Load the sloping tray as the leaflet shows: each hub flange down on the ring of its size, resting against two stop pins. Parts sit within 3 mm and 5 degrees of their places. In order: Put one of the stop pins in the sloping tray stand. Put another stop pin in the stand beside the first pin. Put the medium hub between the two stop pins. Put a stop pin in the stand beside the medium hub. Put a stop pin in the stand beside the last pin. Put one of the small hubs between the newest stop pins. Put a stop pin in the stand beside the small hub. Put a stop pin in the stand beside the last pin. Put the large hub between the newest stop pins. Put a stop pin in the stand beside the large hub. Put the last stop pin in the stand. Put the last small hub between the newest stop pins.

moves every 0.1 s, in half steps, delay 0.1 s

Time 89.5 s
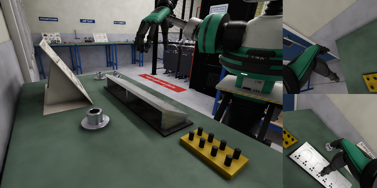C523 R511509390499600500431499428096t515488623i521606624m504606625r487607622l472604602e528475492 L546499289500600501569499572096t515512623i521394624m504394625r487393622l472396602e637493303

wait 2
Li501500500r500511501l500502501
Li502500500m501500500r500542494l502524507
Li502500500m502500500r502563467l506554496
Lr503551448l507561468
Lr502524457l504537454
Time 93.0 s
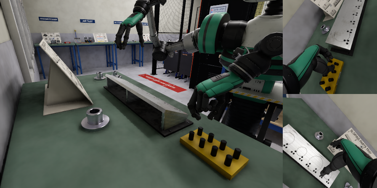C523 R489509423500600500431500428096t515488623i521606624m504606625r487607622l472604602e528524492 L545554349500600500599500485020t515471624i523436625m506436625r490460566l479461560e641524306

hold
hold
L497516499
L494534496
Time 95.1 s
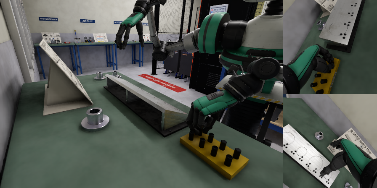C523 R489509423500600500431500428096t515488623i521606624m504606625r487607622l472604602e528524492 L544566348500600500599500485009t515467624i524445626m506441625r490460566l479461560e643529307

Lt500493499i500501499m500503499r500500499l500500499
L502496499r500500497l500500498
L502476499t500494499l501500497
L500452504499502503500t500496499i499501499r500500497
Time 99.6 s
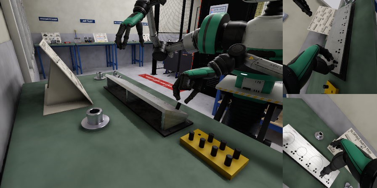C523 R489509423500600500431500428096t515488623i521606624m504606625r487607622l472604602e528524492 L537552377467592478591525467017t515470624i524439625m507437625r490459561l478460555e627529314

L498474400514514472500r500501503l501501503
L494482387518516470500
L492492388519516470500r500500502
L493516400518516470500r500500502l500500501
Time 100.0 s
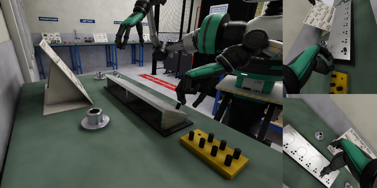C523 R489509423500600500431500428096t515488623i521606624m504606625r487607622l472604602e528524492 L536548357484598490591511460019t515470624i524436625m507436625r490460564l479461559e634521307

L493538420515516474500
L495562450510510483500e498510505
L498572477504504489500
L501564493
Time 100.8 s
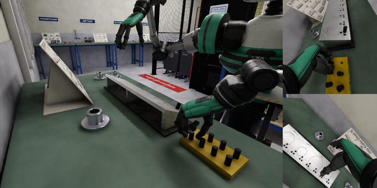C523 R489509423500600500431500428096t515488623i521606624m504606625r487607622l472604602e528524492 L536566343500600500588500452019t515470624i524436625m507436625r490460566l479461560e636524307

hold
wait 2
L500500500t500495500i500504500m500505500
hold
Li500505500m500505500
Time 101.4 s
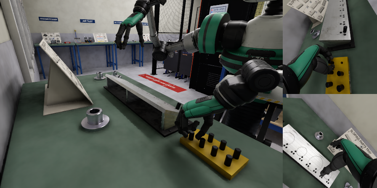C523 R489509423500600500431500428096t515488623i521606624m504606625r487607622l472604602e528524492 L536566343500600500588500452013t515467624i524439625m507440626r490460566l479461560e637524307

Lt500496500i500505500m500506500
Lt500496500i500505500m500503500
Lt500501500i500505500m500500499
Li500505500
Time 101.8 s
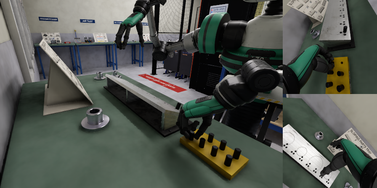C523 R489509423500600500431500428096t515488623i521606624m504606625r487607622l472604602e528524492 L536566343500600500588500452008t515466625i524444625m507442626r490460566l479461560e637524307

Lt500498499i500503500m500502499
Lt500493498i499502499m499505499r500499499l500500499
Lt500492498r500500497l501500498
Ll501500497
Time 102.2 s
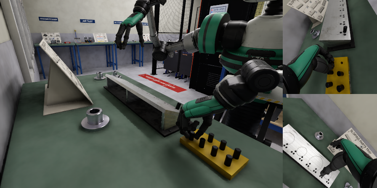C523 R489509423500600500431500428096t515488623i521606624m504606625r487607622l472604602e528524492 L536566343500600500588500452006t515465624i524446625m506442626r490460565l479461559e637524307

Lt500494499r500500497
Lr500500497l500500498
Lr500499498l500499498
hold
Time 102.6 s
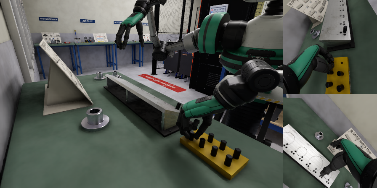C523 R489509423500600500431500428096t515488623i521606624m504606625r487607622l472604602e528524492 L536566343500600500588500452006t515465625i523446625m506442626r490460562l479461556e637524307

Lr500499498l500499499
Lt500494498i500502499l500499499
Lm500505498r499499498
L500488500l500500499
L500464500l500500499
L500438511496502502500
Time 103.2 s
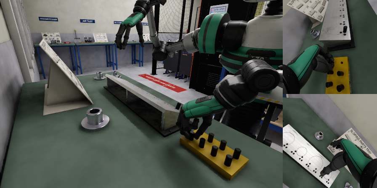C523 R489509423500600500431500428096t515488623i521606624m504606625r487607622l472604602e528524492 L536565343500600500588500452006t515465624i524446625m506442626r490459559l478459554e636524307

L500422529493506505500t499493498
L498424555490510511500r500499499
L498436580487514515500
L496452596484516518500l501500499e468476507
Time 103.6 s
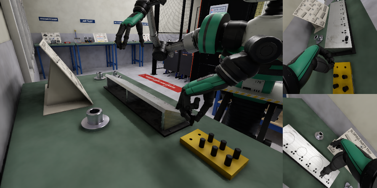C523 R489509423500600500431500428096t515488623i521606624m504606625r487607622l472604602e528524492 L535550350494600495585502448005t515465624i524446625m506442626r490458558l478459553e633518307

L496466605484516518500t500493498m500506497
L497478606484516518500
L495484607484516518500
L492494606484514518500
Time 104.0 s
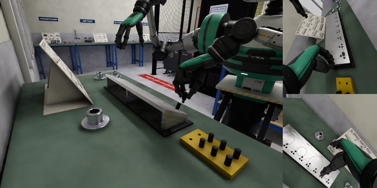C523 R489509423500600500431500428096t515488623i521606624m504606625r487607622l472604602e528524492 L534543368482597486579506439005t515465624i524446625m506443626r490458558l479459553e626515309

L489504603486514517500
L483518586487514515500
L480534559490510511500
L480544529495506509500
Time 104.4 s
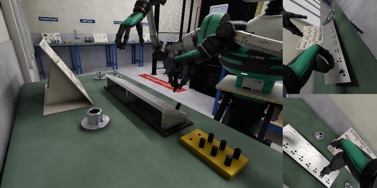C523 R489509423500600500431500428096t515488623i521606624m504606625r487607622l472604602e528524492 L531545390468592477571507430005t515465624i524446625m506443626r490458558l479459553e613516319

L484542507
L489528496
L497512497
L499502498500500500500
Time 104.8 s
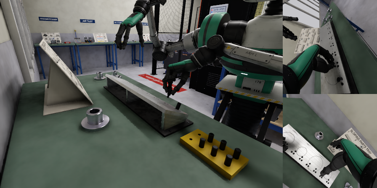C523 R489509423500600500431500428096t515488623i521606624m504606625r487607622l472604602e528524492 L528552392465591477569508428005t515465624i524446625m506443625r490458558l479459553e613519320

hold
hold
L501500497
L501504497
L503508497
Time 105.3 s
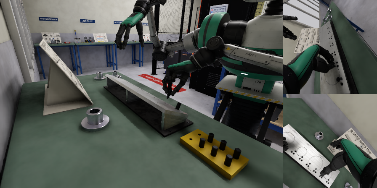C523 R489509423500600500431500428096t515488623i521606624m504606625r487607622l472604602e528524492 L527552391465591477569508428005t515465624i524446625m506443626r490458558l479459553e613519320

L504510494
L504510494e504498494
L502508495
L502508495
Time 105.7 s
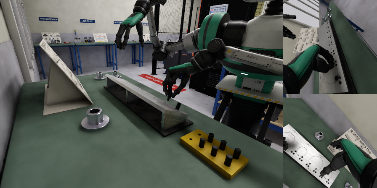C523 R489509423500600500431500428096t515488623i521606624m504606625r487607622l472604602e528524492 L528554391465591477569508428005t515465624i524446625m506443625r490458558l479459553e614520319

L502508495
L503510497
L501510497
L498510496
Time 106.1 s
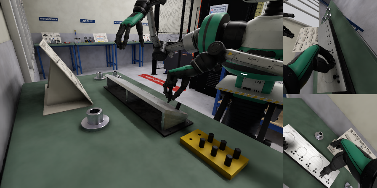C523 R489509423500600500431500428096t515488623i521606624m504606625r487607622l472604602e528524492 L528556390465591477569508428005t515465624i524446625m506443625r490458558l479459553e615520318

L496510495
L495510498
L497510497
L497506499
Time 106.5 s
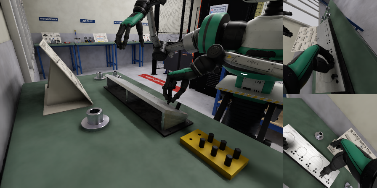C523 R489509423500600500431500428096t515488623i521606624m504606625r487607622l472604602e528524492 L527559389465591477569508428005t515465624i524446625m506443625r490458558l479459553e615521319

L499502498
L500500500t498493498r500500499
hold
hold
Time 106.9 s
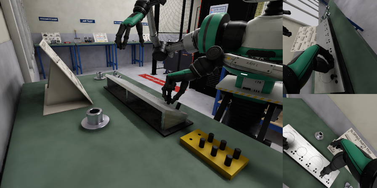C523 R489509423500600500431500428096t515488623i521606624m504606625r487607622l472604602e528524492 L527559389465591477569508428005t515465624i524446625m506443626r490458558l479459552e616522319

L500502500t500496499i500501500m500503499
Lt501500500i500499500m500501500r500500501
Lt500501500m500499500
L503494501t500502500i500498500m500498500
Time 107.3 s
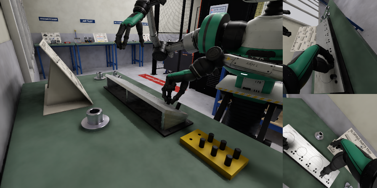C523 R489509423500600500431500428096t515488623i521606624m504606625r487607622l472604602e528524492 L527560389465591477569508428006t515465625i524446625m506442626r490458557l479459552e616522319

L509478505t500502500i500497500m500498500
L516458506500498500500t500503500i500497500m500497500
L523446492505492496500t500504500i500492500m500495500r500500502l500501502
L528442474509484491500r500501505l500501503
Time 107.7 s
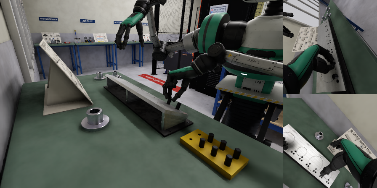C523 R489509423500600500431500428096t515488623i521606624m504606625r487607622l472604602e528524492 L529554389465591476570508429013t515469625i524442625m506439626r490458558l479459552e616519317

L530444458513476490500t500501500
L528446450517472488500r500501504
L527448447518470486500m500500499r500501503l500500502
L528450444518470486500r500500502e527476477
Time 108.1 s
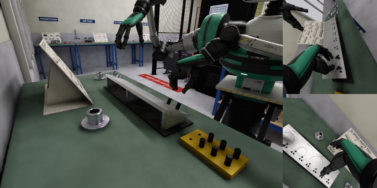C523 R489509423500600500431500428096t515488623i521606624m504606625r487607622l472604602e528524492 L536543381476595481581509443020t515471625i524436625m506435626r490459564l478460555e621516312

L527450442516470486500r500500502
L527450442516470486500l500500502
L527452442518468486500
L527454442518468486500
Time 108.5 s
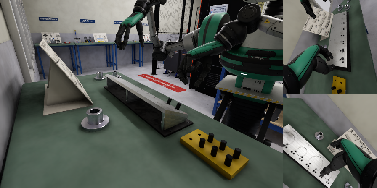C523 R489509423500600500431500428096t515488623i521606624m504606625r487607622l472604602e528524492 L541534371487598488591507460019t515470625i524436625m506436625r490459566l478461557e626513309

L527454442516472486500l501500501
L524458446514476487500
L520466456509484491500
L514474468505492496500
